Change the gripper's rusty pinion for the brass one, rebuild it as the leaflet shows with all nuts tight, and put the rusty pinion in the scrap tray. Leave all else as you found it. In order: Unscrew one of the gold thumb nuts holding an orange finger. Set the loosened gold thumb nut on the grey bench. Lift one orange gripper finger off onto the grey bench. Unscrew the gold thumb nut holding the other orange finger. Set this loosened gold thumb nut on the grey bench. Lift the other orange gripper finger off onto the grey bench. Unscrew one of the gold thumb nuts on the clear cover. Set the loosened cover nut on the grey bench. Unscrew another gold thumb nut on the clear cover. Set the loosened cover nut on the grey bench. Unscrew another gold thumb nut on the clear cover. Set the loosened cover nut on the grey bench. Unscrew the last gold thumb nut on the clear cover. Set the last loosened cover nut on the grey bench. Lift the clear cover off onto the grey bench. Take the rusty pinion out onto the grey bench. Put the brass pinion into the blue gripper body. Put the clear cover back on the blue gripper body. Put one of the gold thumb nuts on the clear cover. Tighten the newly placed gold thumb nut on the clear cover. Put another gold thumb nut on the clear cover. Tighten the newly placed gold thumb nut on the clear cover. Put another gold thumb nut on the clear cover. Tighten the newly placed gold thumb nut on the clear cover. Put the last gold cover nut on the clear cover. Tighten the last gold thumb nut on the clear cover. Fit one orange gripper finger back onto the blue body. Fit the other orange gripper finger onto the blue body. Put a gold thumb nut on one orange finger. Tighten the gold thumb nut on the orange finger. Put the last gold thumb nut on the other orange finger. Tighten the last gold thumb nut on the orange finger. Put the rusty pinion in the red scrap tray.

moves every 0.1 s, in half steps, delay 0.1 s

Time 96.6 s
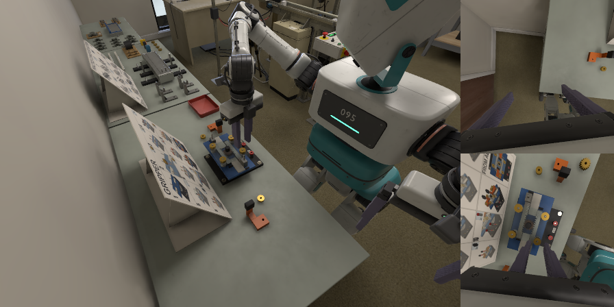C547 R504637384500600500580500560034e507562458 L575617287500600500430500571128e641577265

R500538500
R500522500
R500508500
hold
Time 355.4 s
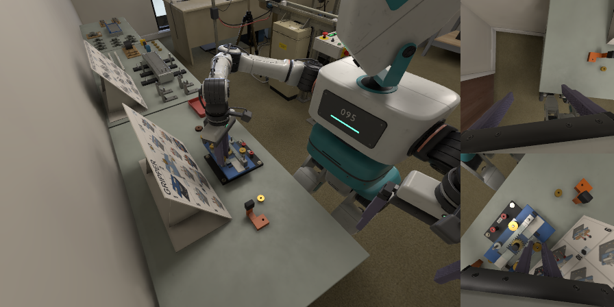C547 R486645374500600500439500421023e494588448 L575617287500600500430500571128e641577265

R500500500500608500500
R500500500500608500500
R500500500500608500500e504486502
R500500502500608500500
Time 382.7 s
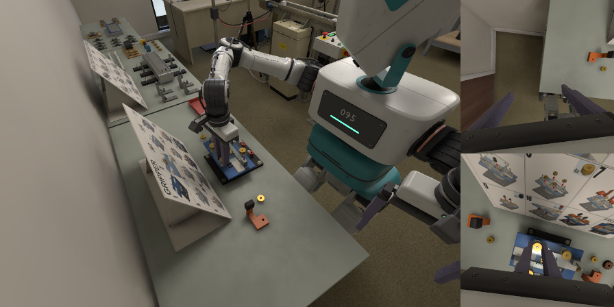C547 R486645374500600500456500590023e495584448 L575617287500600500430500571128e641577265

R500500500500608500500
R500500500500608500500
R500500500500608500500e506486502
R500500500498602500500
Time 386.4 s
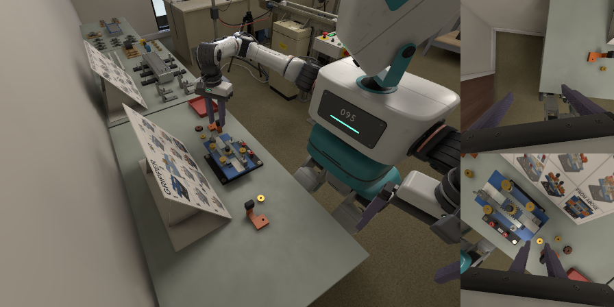C547 R480643420500600500403500522036e508594486 L575617287500600500430500571128e641577265

R498542518500436500500
R498542508500460500500
R498548502502482500500
R500550500
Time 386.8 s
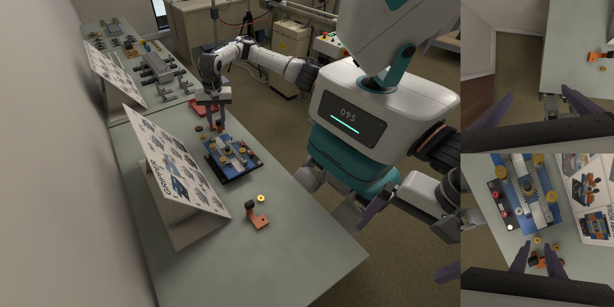C547 R479652421500600500400500497036e510598489 L575617287500600500430500571128e641577265

R500546500
R500532500
R500514500
hold
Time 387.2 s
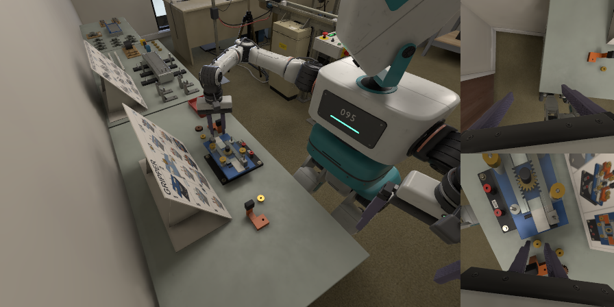C547 R479659421500600500400500497036e510599489 L575617287500600500430500571128e641577265

hold
R500512500
R500522500498500500500e504498504
R500528500
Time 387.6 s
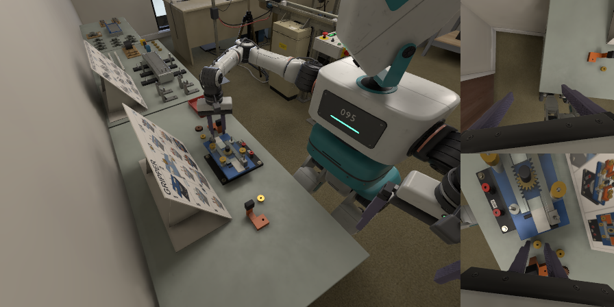C547 R479661421500600500400500497036e510600490 L575617287500600500430500571128e641577265

R500524500
R500516500
hold
R500500500
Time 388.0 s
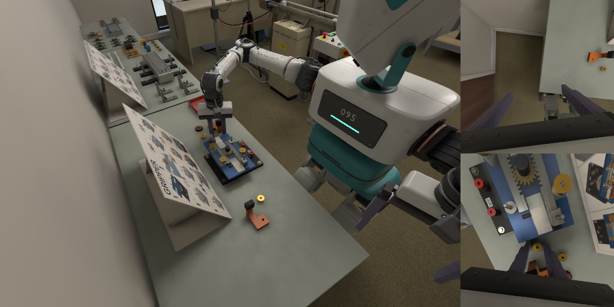C547 R479665421500600499400500497036e510600490 L575617287500600500430500571128e641577265

R500500500500500500464
hold
hold
hold
hold
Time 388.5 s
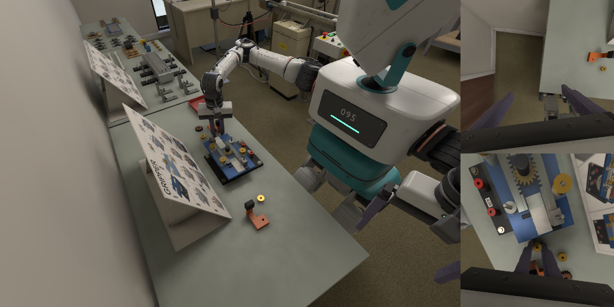C547 R479665421500600499400500497023e510600490 L575617287500600500430500571128e641577265

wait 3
R500480500
R500460500500494500500
R500452500500466500500
R500454498500436502500
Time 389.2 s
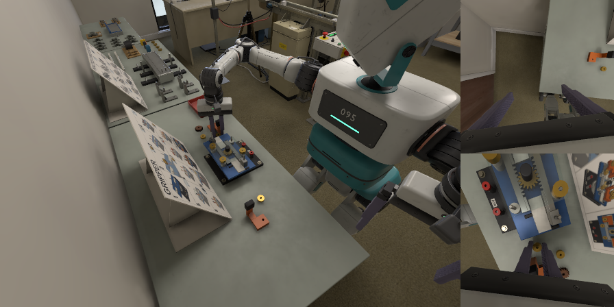C547 R479658421500600499401500486023e510599490 L575617287500600500430500571128e641577265

R500452498502418502500
R502448500502410500500
R504448496500406500500e496484492
R506452490500404500500e496480492
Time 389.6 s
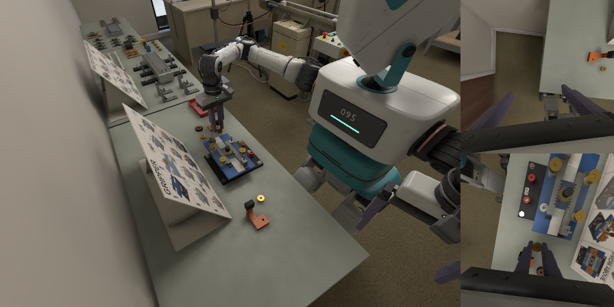C547 R480647421500600499431499428023e509596488 L575617287500600500430500571128e641577265

R512462482502404500500
R521470472502406500500
R525476465500406500500
R527480461500406500500
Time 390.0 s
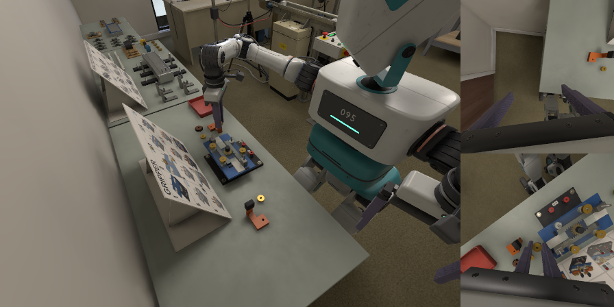C547 R484640415500600500496500400023e506593484 L575617287500600500430500571128e641577265

R529484459500406500500e485484472
R529486459500406500500e487482472
R529492459500408500500
R527500461498412500500
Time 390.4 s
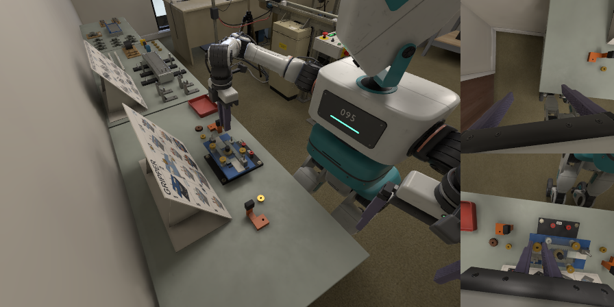C547 R490637406499600500562501422023e503590477 L575617287500600500430500571128e641578265

R523506468498428498500
R516508478500446498500
R508512488500470500500
R502516496
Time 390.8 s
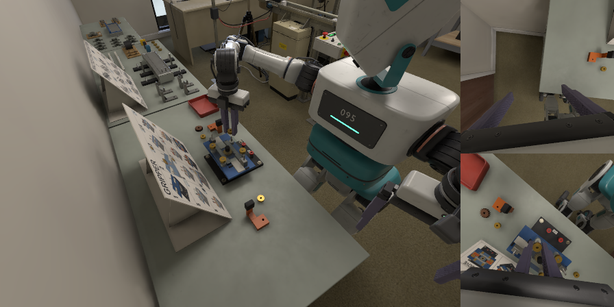C547 R494639401500600500589500454023e501591473 L575617287500600500430500571128e641577265

hold
R500504500
hold
hold
R500504500
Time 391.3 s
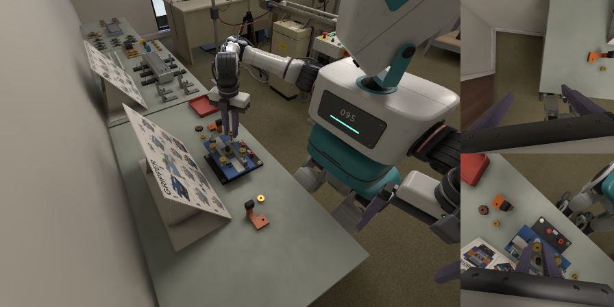C547 R494640401500600499589500454023e501592474 L575617287500600500430500571128e641577265

R500510500
R500514500
R500514500
R500514500
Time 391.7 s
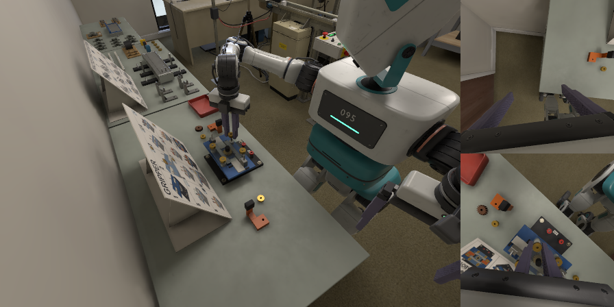C547 R494642401500600499589500454023e501593474 L575617287500600500430500571128e641578265

R500514500e502496502
R500510500e502496502
R500502500500498500500
hold
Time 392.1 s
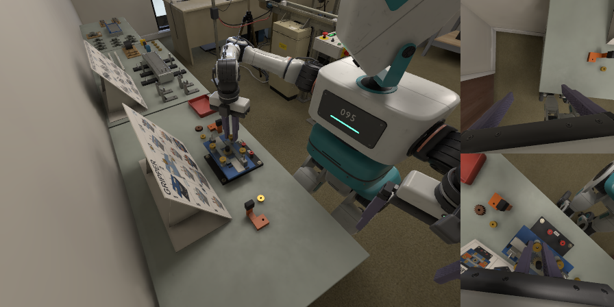C547 R494645401500600500589500454023e501592474 L575617287500600500430500571128e641578265

hold
R500500500500546500500
R500500500500592500500
R500500500500606500500e502492502
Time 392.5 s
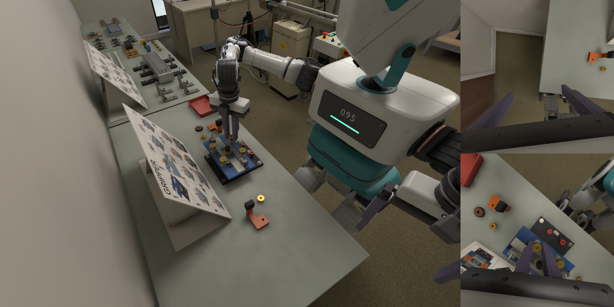C547 R494645401500600500576500434023e501592474 L575617287500600500430500571128e641577265

R500500500500606500500
R500500500500608500500
R500500500500608500500e502494500
R500500500500608500500
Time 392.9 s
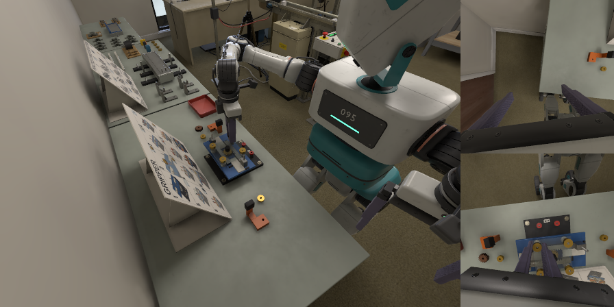C547 R494645401500600500505500400023e501591475 L575617287500600500430500571128e641577265

R500500500500608500500e504488502
R500500500500608500500
R500500500500608500500
R500500500498608500500
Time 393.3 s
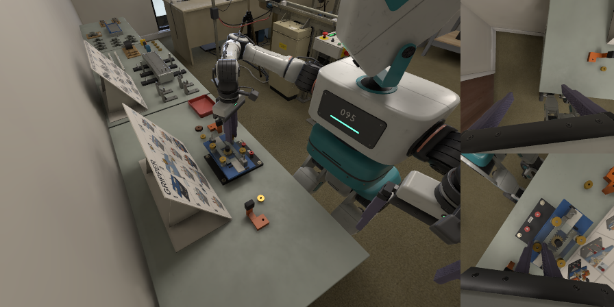C547 R494645401500600500430500428023e502589475 L575617287500600500430500571128e641577265

R500500500500608500500e504488504
R500500500500608500500
R500500500500608500500
R500500500500608500500
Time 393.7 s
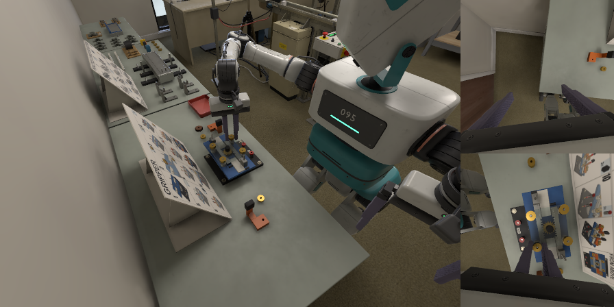C547 R494645401500600500400500502023e502587475 L575617287500600500430500571128e641577265

R500500500500608500500e504490502
R500500500500608500500
R500500500500608500500
R500500500498608500500
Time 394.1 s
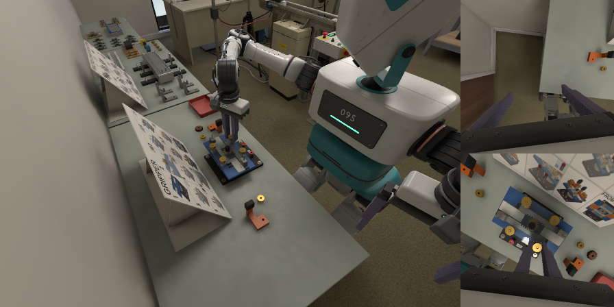C547 R494645401500600500433500575023e503586475 L575617287500600500430500571128e641577265

R500500500498608500500e506488504
R500500500500608500500
R500500500500608500500
R500500500498608500500
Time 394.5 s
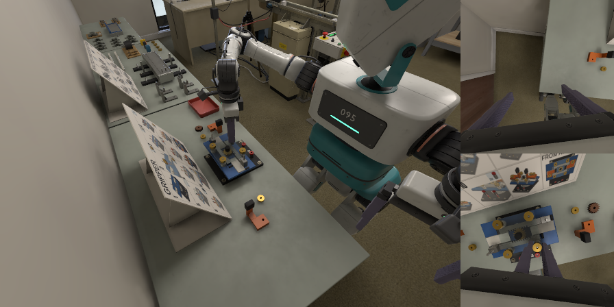C547 R494645401500600500509500600023e503584475 L575617287500600500430500571128e641577265

R500500500498608500500e506488502
R500500500498608500500
R500500500500600500510
R500500500500562500506
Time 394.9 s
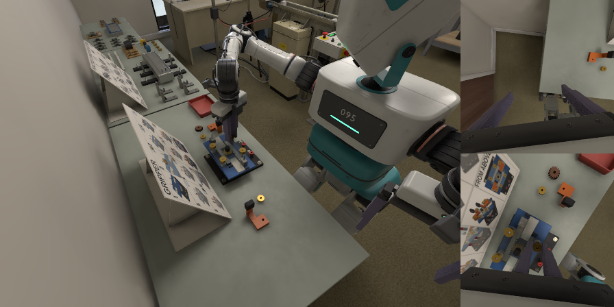C547 R494645401500600500583500555023e504582475 L575617287500600500430500571128e641577265

R500500500498522500500
R500500500498504500500
hold
hold
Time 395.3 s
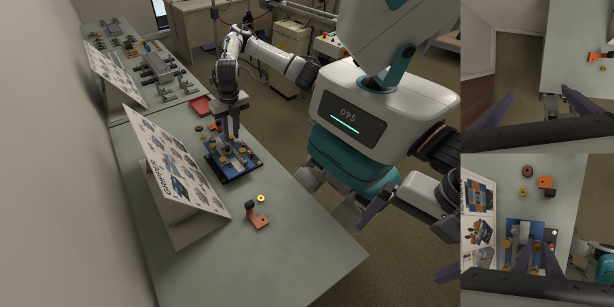C547 R494645401500600500589500546029e504582476 L575617287500600500430500571128e641577265

R500500500500492500500
R500500500500452500500
R500500500500408500500e498504498
R500500500500388500500
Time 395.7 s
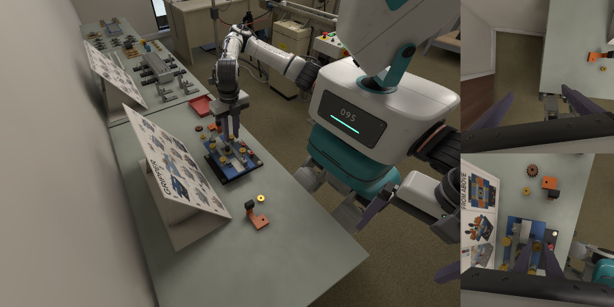C547 R494645401500600499574500567029e504583476 L575617287500600500430500571128e641577265

R500500500500386500500
R500500500502386500500e496506498
R500500500500386502500
R500498500500386500500
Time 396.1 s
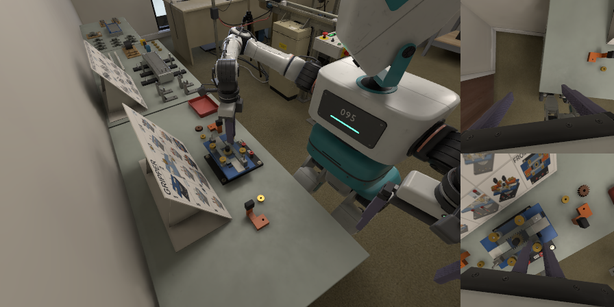C547 R494645401500600500497500600029e503585476 L575617287500600500430500571128e641577265

R500500500502384500500e496506498
R498500500500384500500
R500500500500386500500
R500500500500386502500e498506500
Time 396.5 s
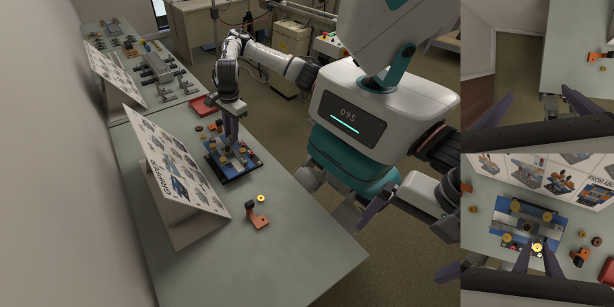C547 R494645401500600500422501562029e503587475 L575617287500600500430500571128e641577265

R500500500500386502500
R500500500500386500500
R500502500502386500500e498504498
R500500500500384500500
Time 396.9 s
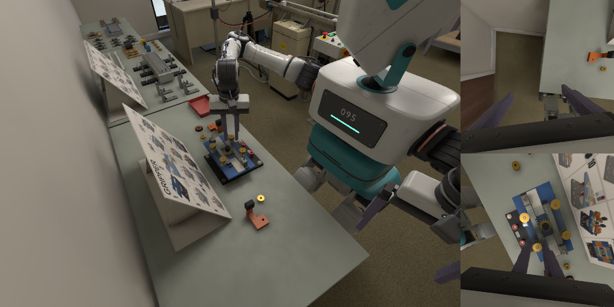C547 R494645401500600500402500481029e502588475 L575617287500600500430500571128e641577265

R500498500500384500500
R500500500500386502500
R500500500500386502500e498504498
R500500500500386500500
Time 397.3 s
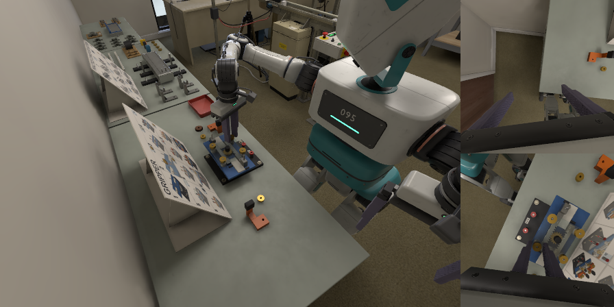C547 R494645401500600500452500412029e501590475 L575617287500600500430500571128e641577265

R500500500500386500500
R500502500500386500500e500504502
R500500500500384500500
R500498500500384500500
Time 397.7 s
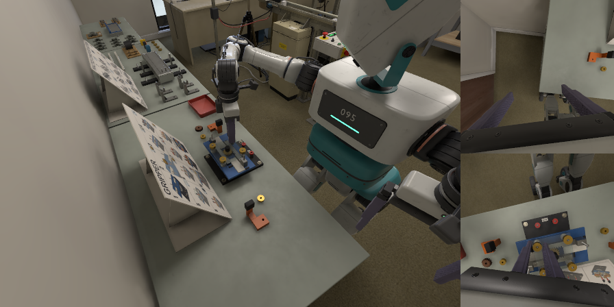C547 R494645401500600500536500407029e501591475 L575617287500600500430500571128e641577265

R500500500500394500500
R500502500500434500500
R500500500
hold
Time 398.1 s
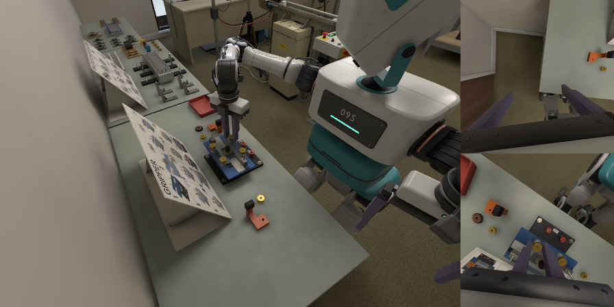C547 R494645401500600500584500445029e501593474 L575617287500600500430500571128e641577265

R500500500500500500500
hold
hold
R500500500500500500471
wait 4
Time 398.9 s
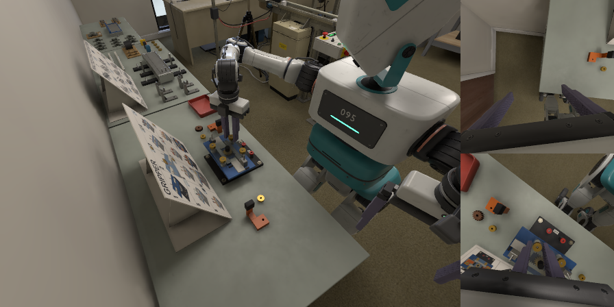C547 R494645401500600500584500445024e501593474 L575617287500600500430500571128e641577265

hold
R500500500500508502500
R500500500500546502500e502492500
R500500500500586500500
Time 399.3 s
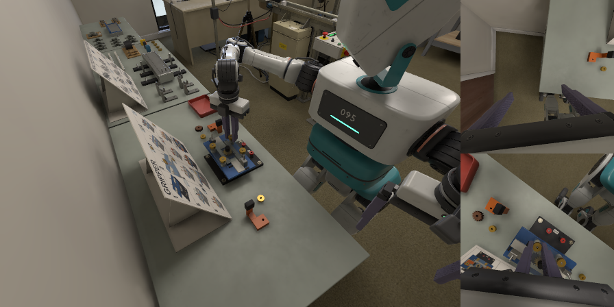C547 R494645401500600500580500440021e501592474 L575617287500600500430500571128e641577265

R500500500500604500500
R500500500500608500500e504488504
R500500500500608500500
R500500500500608500500
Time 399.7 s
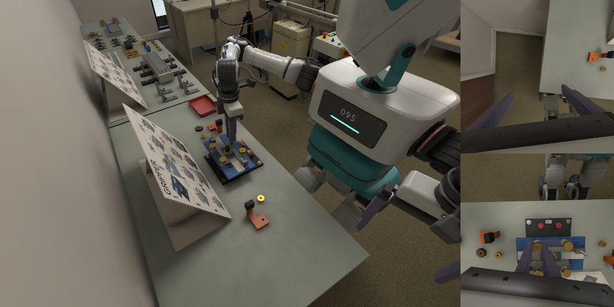C547 R494645401500600500514500401021e501591475 L575617287500600500430500571128e641577265

R500500500500608500500
R500500500500608500500e504488502
R500500500500608500500
R500500500500608500500
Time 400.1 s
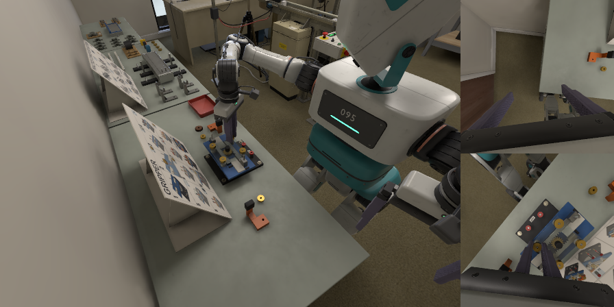C547 R494645401500600500438500422021e502589475 L575617287500600500430500571128e641577265

R500500500498608500500
R500500500498608500500e504492502
R500500500500608500500
R500500500500608500500
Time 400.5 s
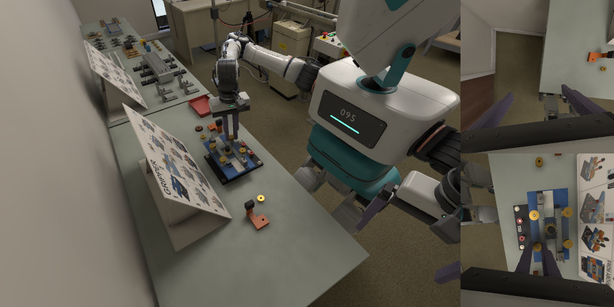C547 R494645401500600500400500492021e502588475 L575617287500600500430500571128e641577265

R500500500500608500500e502492500
R500500500500608500500
R500500500500608500500
R500500500498608500500e504492502
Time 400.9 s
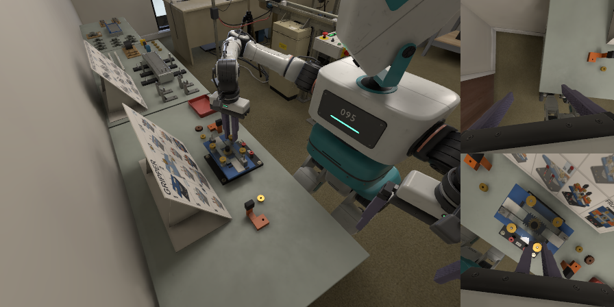C547 R494645401500600500426500568021e503586475 L575617287500600500430500571128e641577265

R500500500498608500500
R500500500500608500500e504488502
R500500500500608500500
R500500500500608500500
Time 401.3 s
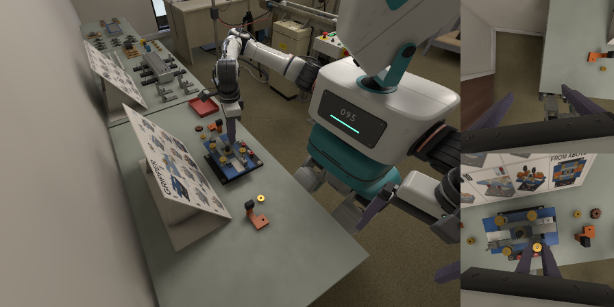C547 R494645401500600500499500600021e503584475 L575617287500600500430500571128e641577265

R500500500498608500500e506490502
R500500500498608500500
R500500500500608500500
R500500500500600500510
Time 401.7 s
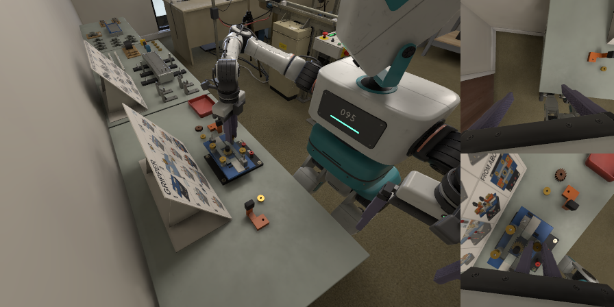C547 R494645401500600500572500569021e504582475 L575617287500600500430500571128e641577265

R500500500500562500507
R500500500498522500500
hold
hold
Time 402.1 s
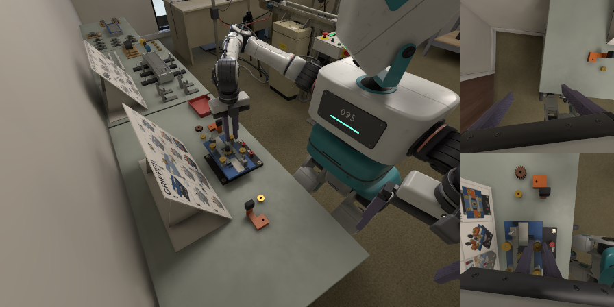C547 R494645401500600499593500537028e504582476 L575617287500600500430500571128e641577265

hold
R500500500500492500500
R500500500502450500500e500496498
R500500500502406500500
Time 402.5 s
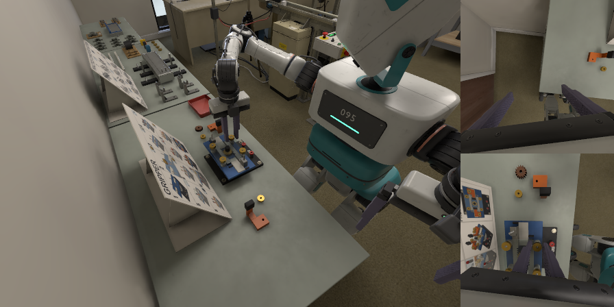C547 R494645401500600500586500551028e504582475 L575617287500600500430500571128e641577265

R500500500500388500500
R500500500500384500500e498506502
R500500500500382500500
R500500500500382500500
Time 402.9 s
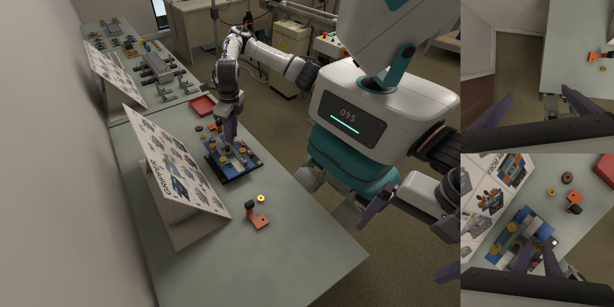C547 R494645401500600500527500596028e504584475 L575617287500600500430500571128e641577265

R500502500500384500500
R500500500500384500500e498504498
R500500500500382502500
R500498500500382502500
